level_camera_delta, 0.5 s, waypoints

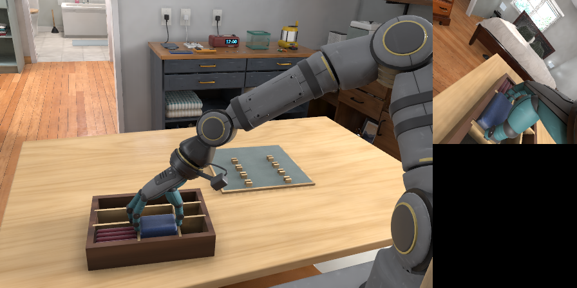R -84 436 550, 0 100 2, -97 0 -22, 64, tips 14 1 105, 18 78 105, 3 78 105. Base. Camera 503, 3 43 90, 100 -6 0

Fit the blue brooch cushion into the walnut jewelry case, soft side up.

R500488499500500500508t500495500i500504500m500505500 B500500500
